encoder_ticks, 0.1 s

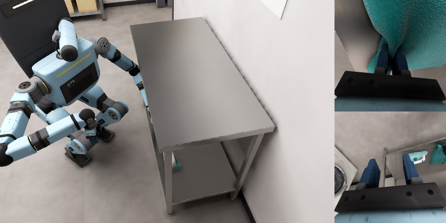R joints 91 54 -86 121 -87 94 -151, 487 -257 790, 0 0 -100, -60 80 0, 48. L joints 12 36 -48 80 21 -62 -10, 473 367 239, 19 16 -97, 74 63 25, 13. Torso joints 13. Camera 1281 -736 1887, -37 57 -73, 84 54 -1
3085,2667,1069,3422,1063,3115,336,48,2182,2456,1506,2957,2284,1344,1935,13,13

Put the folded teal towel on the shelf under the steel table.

3085,2667,1069,3422,1063,3115,336,48,2165,2450,1498,2974,2168,1346,2004,7,13
